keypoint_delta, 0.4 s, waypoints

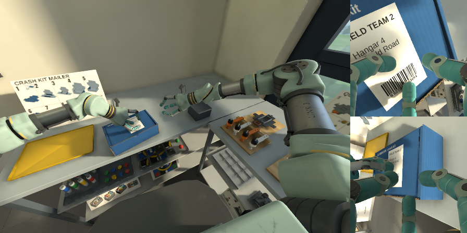R -58 396 505, -87 47 15, 47 88 -8, 29, tips 0 -22 146, 20 11 146, -20 12 147. L -216 456 453, 42 81 40, 60 -58 56, 36, tips 0 26 147, 19 -14 145, -25 -13 147. Base. Head -17 42. Camera 1406, 0 67 74, 100 0 0

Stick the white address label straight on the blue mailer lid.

R499500500498497501502505500t500500500i499500500m500500500 L502501498509493506492508489t500501499i507492503m492492503 B500500500
